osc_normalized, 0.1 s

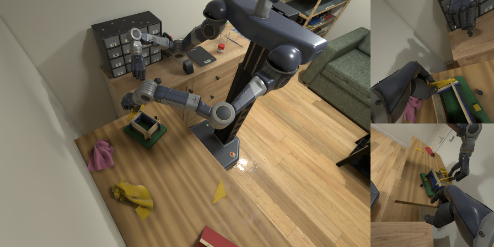R 465 -300 132, 5 15 -99, 34 93 16, 21, tips 15 22 124, 15 72 126, 6 43 74, -10 40 66, -21 39 60. L 604 -112 151, 0 0 -100, -43 90 0, 0, tips 15 -36 124, 17 -51 125, 7 -44 71, -10 -41 63, -22 -39 57. Base. Camera 777 496 904, -37 -44 -82, -83 55 8

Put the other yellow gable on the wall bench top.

[0.000, 0.000, 0.000, 0.000, 0.000, 0.000, 0.57, 0.000, 0.000, 0.000, 0.000, 0.000, 0.000, 0.000, 0.000, 0.000, 0.000, 0.000, 0.000, 0.000, 0.000, 0.000, 0.020, 0.036, 0.033, -0.039, -0.033, 0.042, 1.00, 0.000, 0.000, 0.000, 0.000, 0.000, 0.000, 0.000, 0.000, 0.000, 0.000, 0.000, 0.000, 0.000, 0.000, 0.000, 0.000, 0.000, 0.000]
